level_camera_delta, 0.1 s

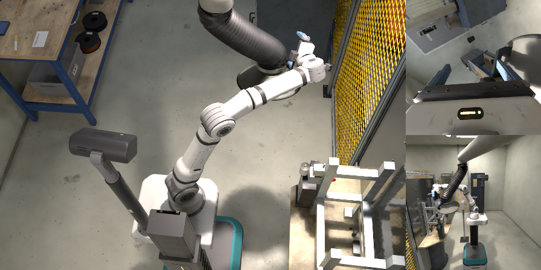R 237 1250 1073, -14 49 86, -26 82 -51, 110. Camera 1944, -8 87 49, 100 10 0

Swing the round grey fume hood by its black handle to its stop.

R515500524508495495500
